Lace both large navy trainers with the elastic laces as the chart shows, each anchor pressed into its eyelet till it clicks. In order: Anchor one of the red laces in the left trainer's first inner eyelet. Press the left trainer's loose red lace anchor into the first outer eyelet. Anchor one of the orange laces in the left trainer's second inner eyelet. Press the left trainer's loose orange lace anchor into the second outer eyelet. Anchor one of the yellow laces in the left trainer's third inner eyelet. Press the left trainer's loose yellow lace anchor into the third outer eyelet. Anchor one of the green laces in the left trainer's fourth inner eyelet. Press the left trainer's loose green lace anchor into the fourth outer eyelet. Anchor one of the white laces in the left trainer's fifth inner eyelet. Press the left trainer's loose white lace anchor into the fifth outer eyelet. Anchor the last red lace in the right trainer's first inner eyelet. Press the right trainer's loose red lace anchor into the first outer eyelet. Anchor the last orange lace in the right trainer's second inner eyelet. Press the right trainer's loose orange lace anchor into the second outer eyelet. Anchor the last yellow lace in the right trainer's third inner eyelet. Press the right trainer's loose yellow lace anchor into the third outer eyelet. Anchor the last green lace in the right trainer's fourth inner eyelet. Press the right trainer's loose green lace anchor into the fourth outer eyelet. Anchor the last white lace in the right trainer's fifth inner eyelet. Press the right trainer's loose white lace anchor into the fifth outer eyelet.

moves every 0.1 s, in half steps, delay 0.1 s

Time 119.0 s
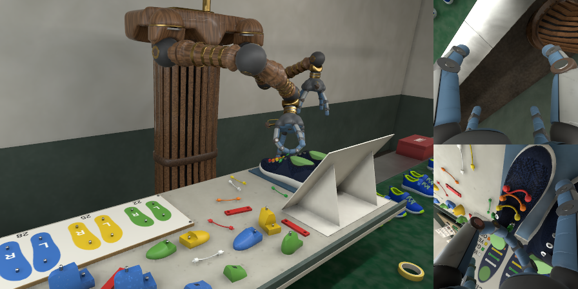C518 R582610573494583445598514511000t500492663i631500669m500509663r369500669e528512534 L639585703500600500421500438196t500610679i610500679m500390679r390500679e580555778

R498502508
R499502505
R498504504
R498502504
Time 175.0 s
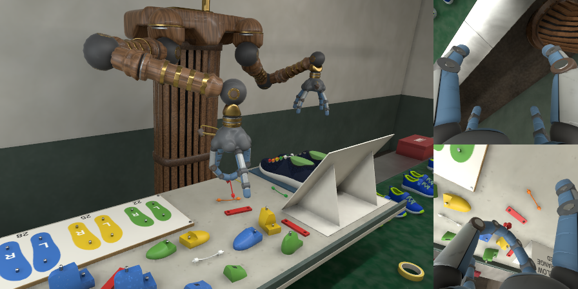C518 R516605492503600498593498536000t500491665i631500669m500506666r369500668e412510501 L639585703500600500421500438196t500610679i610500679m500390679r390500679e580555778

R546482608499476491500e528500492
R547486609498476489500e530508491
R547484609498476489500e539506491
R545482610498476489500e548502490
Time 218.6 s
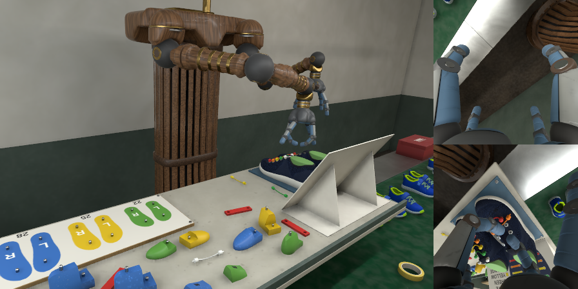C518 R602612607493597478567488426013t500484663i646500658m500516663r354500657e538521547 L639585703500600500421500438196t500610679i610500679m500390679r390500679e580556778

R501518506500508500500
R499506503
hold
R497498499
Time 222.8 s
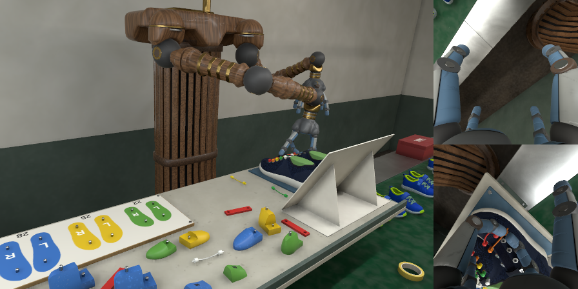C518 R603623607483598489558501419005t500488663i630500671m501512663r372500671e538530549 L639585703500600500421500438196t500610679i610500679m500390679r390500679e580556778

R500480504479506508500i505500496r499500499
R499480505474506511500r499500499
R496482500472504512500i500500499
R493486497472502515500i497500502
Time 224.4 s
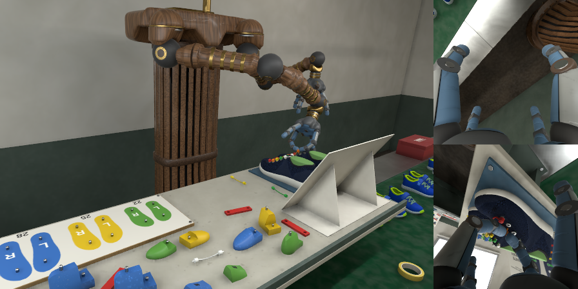C518 R601617603461575446561477424005t500488663i629500670m501512663r372500671e553521583 L639585703500600500421500438196t500610679i610500679m500390679r390500679e581556778

R495500499
R493504497
R493506497
R495504499i501500499r499500499
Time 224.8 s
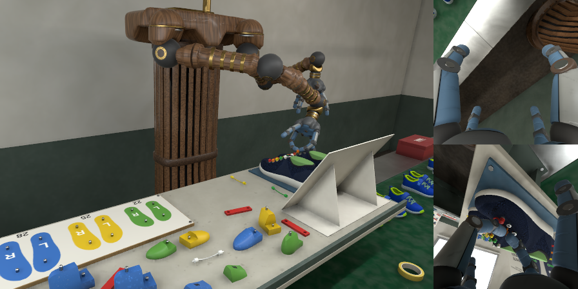C518 R601617603461575446561477424005t500488663i630500669m501512663r370500669e553521582 L639585703500600500421500438196t500610679i610500679m500390679r390500679e581556778

R496502500
R498502501
R498504501
R497504499
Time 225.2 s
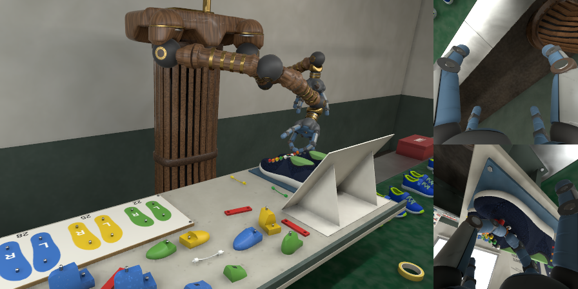C518 R601618603461575446561477424005t500488663i630500669m501512663r369500669e553522583 L639585703500600500421500438196t500610679i610500679m500390679r390500679e581556778

R497504499
hold
R498500501
R499500503
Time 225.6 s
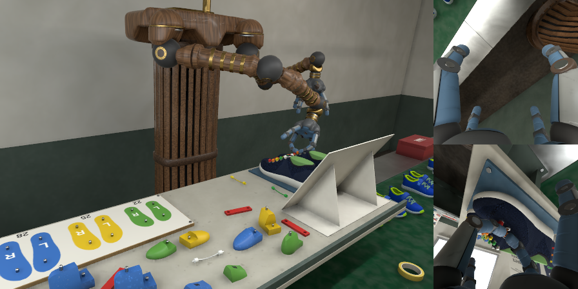C518 R601619603461575446561477424005t500488662i631500669m500513663r369500669e553522583 L639585703500600500421500438196t500610679i610500679m500390679r390500679e581556778

R502500503
R502500503
R499498503
R499498503
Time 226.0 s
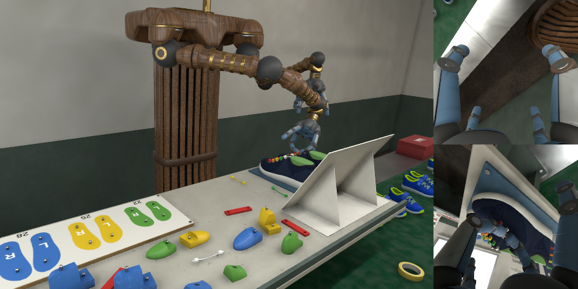C518 R602619603461575446561477424005t500488662i631500669m500513663r369500669e553523584 L639585703500600500421500438196t500610679i610500679m500390679r390500679e581556778

hold
R498500501
hold
hold
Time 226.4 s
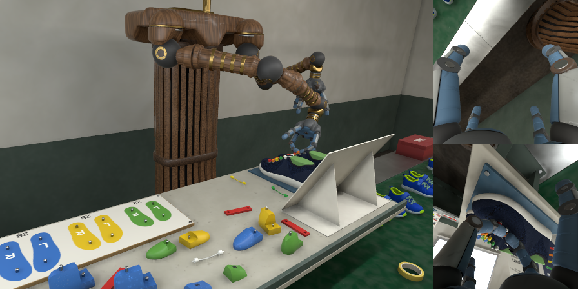C518 R602620604461575446561477424005t500488662i631500669m500513663r369500669e553523585 L639585703500600500421500438196t500610679i610500679m500390679r390500679e581556778

hold
Rt500503498i501500500m500494496
Rt500505497i497500502m500491494r504500502
Rt500506496i493500504m500490492r508500505
Ri492500505r508500505
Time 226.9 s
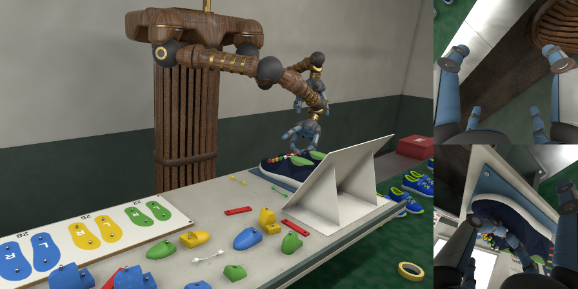C518 R602620604461575446561477424005t500488662i631500669m500513663r370500669e553523585 L639585703500600500421500438196t500610679i610500679m500390679r390500679e581556778

R496500498i492500505r508500504
R496504498i492500504r508500504
R496506498t500508494m500488491
R496506498t500509493i495500502m500486490r504500502
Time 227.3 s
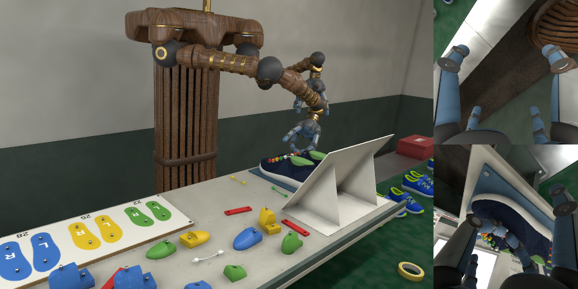C518 R602620604461575446561477424005t500488663i621500675m500512663r380500675e553524585 L639585703500600500421500438196t500610679i610500679m500390679r390500679e581556778

R493508497t500511492m501484488
R493510497t500512490m501482485
R495510496t500513490m501479483
R495510496t500513489m501478482
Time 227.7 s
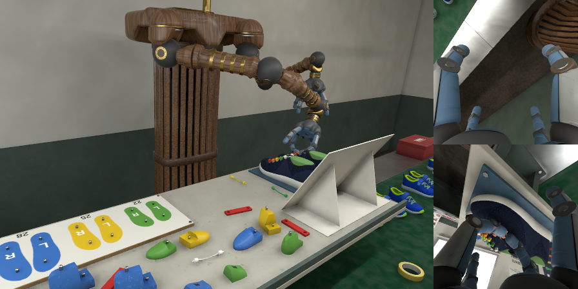C518 R602621604461575446561477424005t500489662i617500676m499513663r383500676e553524585 L639585703500600500421500438196t500610679i610500679m500390679r390500679e581556778

hold
hold
R497498499
hold
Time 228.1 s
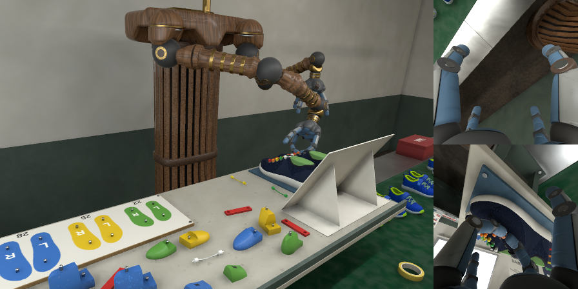C518 R602621604461575446561477424005t500489662i616500676m499513663r383500676e553525585 L639585703500600500421500438196t500610679i610500679m500390679r390500679e581556778

hold
hold
R496498500
hold
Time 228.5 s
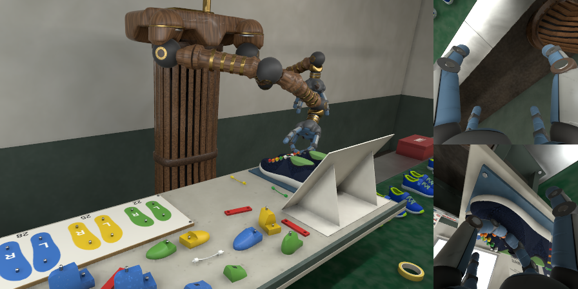C518 R603621604461575446561477424005t500488662i616500676m499513664r383500676e553524585 L639585703500600500421500438196t500610679i610500679m500390679r390500679e581556778

hold
hold
Rt500511491m502482485
R495502499t500504497m501493495
R494508494t500499500m500501500
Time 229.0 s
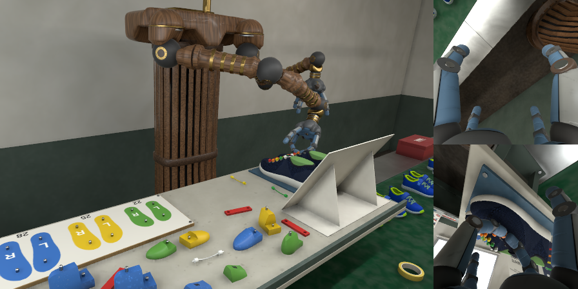C518 R602621604461575446561477424005t500489662i616500676m499513664r383500676e553524585 L639585703500600500421500438196t500610679i610500679m500390679r390500679e581556778

hold
Rt500497500m500502500
Rt500496501m500503501
Rm500504501
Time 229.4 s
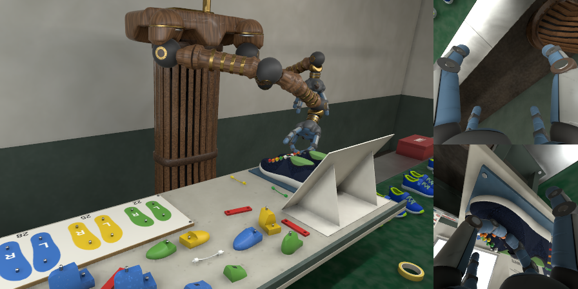C518 R603621604461575446561477424006t500488661i616500676m499513663r383500677e553525585 L639585703500600500421500438196t500610679i610500679m500390679r390500679e581556778

Rt500496503
Rt500496503m500505502
R492500498t500495504m500505503
R492496498t500495504m499505503
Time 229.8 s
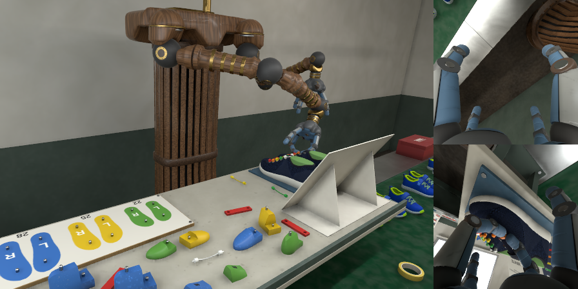C518 R603622604461575446561477424008t500487660i616500676m500515662r383500677e553525585 L639585703500600500421500438196t500610679i610500679m500390679r390500679e581556778

R493490500502498499500t500495504
R493486500504498495500t500495504m498504503
R493484500511496484500t500495504
R490484499520492474500t500496503
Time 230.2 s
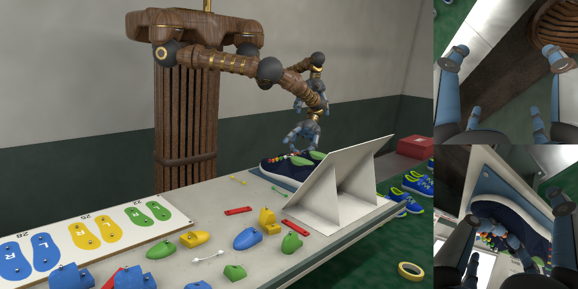C518 R602620604463576447561477424013t500484662i616500676m500517663r383500677e553523582 L639585703500600500421500438196t500610679i610500679m500390679r390500679e581556778

R489484497523492472500m500499500e474458415
R489484497525492471500t500500499m500498499e470460415
R489484502526492470500t500503498i507500497r493500497
R491484501525492471500i518500490m501498498r484500491
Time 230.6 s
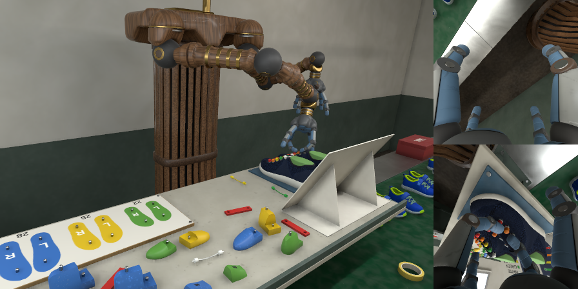C518 R601618604483589458561476425018t500481665i616500677m499518665r384500677e547514564 L639585702500600500421500438196t500610679i610500679m500390679r390500679e581556778

R493488500516494484500i520500488r483500490
R495496499506498494500i518500488r484500489
R498500501502500499500i513500490r487500491
Ri509500493r490500493
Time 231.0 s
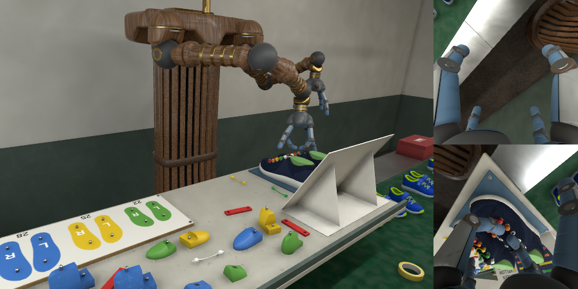C518 R601616604497595468561477425013t500484663i636500665m500516663r366500667e541511552 L639585703500600500421500438196t500610679i610500679m500390679r390500679e581556778

Rt500503500i506500495m500498500r492500494
R497498499t500505500m500495500
R500500500t500505500m500495500
R503504501t500505500m500495500
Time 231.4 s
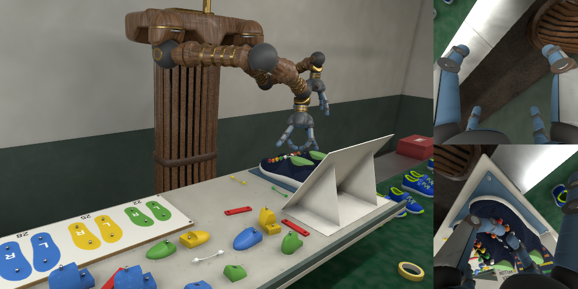C518 R601616604497595468561477425009t500486663i646500658m500514663r355500658e541511552 L639585703500600500421500438196t500610679i610500679m500390679r390500679e581556778

R503506501t500505500m500495500
R500506500t500505500m500495500
R499508498t500503497i498500501m500494496r501500500
R495506496t500509492i494500505m500486488r504500503
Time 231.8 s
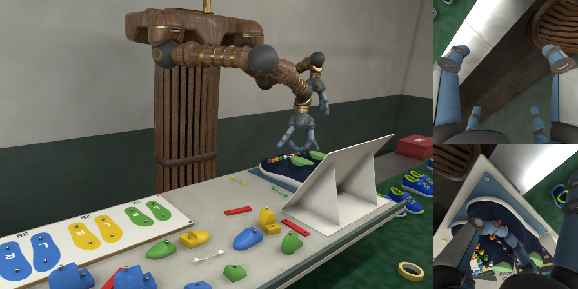C518 R602617604497595469561477424000t500492664i646500658m500509664r354500658e541512552 L639585703500600500421500438196t500610679i610500679m500390679r390500679e581556778

R491508496t500507494i492500506m500489491r506500505
R492508498t500504498m500494496r507500506
R492508498t500502499i495500504m500495498r507500505
R493510497t500503499m500494497r504500503
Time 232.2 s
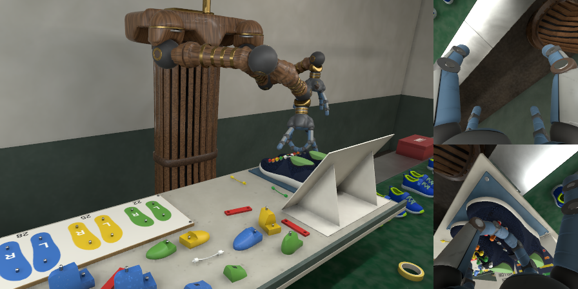C518 R602618604497595468561477425000t500494661i639500663m500508661r360500663e541513552 L639585703500600500421500438196t500610679i610500679m500390679r390500679e581556778

R495512496i498500502r502500501
R495512496t500504498i498500502m500492496r501500501
Ri498500502m500492495r502500501
Rt500503498m500493496
